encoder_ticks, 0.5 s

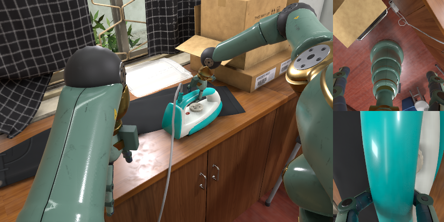R joints 55 101 -83 88 97 -36 -150, 287 -545 881, 37 -12 -92, -66 67 -35, 0, tips 0 -6 93, 0 5 93. L joints 90 18 -68 103 -89 111 -6, 358 -3 1059, 0 0 -100, 0 -100 0, 83, tips 0 50 96, 0 -49 97. Torso joints 384. Camera 233 253 1357, 15 -82 -55, -99 -14 -6
2674,3202,1100,3054,3153,1641,340,0,0,-6,93,0,5,93,3077,2255,1275,3217,1037,3313,1980,83,0,50,96,0,-49,97,384

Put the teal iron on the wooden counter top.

2686,3242,1151,3111,3130,1578,377,0,0,17,74,0,-28,62,3077,2256,1275,3218,1037,3312,1981,83,0,50,96,0,-49,97,384
